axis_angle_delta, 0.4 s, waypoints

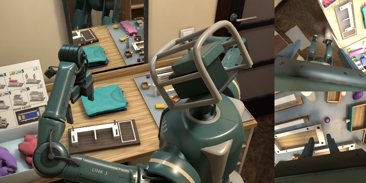R 276 -699 74, 0 0 -100, -71 -71 0, 38. L 406 95 435, 0 0 -100, 0 -100 0, 110. Base. Camera -138 731 1205, 35 -67 -65, -89 -45 -1

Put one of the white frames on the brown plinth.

right position: 0.0 0.1 -4.5; rotation: -0.04 -0.20 0.98 0.1
left position: 0.0 0.0 0.0
base: 0.0 0.0 0.0
